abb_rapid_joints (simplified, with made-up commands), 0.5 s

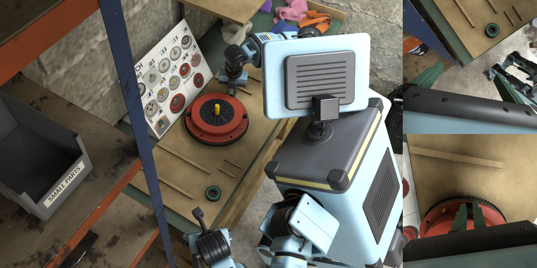R joints 134 40 -93 98 -82 92 -54, 540 -199 71, 0 0 -100, -92 -38 0, 14. L joints 149 115 -78 138 119 -93 -15, 289 398 154, 33 -35 -88, -72 -70 0, 110. Torso joints 300. Base. Camera 89 724 1237, 31 -48 -82, -84 -55 0
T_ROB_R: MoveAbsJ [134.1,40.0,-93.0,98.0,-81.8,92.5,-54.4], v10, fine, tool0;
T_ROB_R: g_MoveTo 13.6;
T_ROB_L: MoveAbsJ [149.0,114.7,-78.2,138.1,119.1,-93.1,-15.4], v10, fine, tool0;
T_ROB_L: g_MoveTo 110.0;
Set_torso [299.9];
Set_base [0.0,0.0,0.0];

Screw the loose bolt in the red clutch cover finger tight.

T_ROB_R: MoveAbsJ [136.1,40.4,-95.4,99.2,-80.5,91.1,-13.8], v20, fine, tool0;
T_ROB_R: g_MoveTo 0.0;
T_ROB_L: MoveAbsJ [149.1,114.6,-78.1,138.0,119.2,-93.2,-15.4], v10, fine, tool0;
Set_torso [298.9];
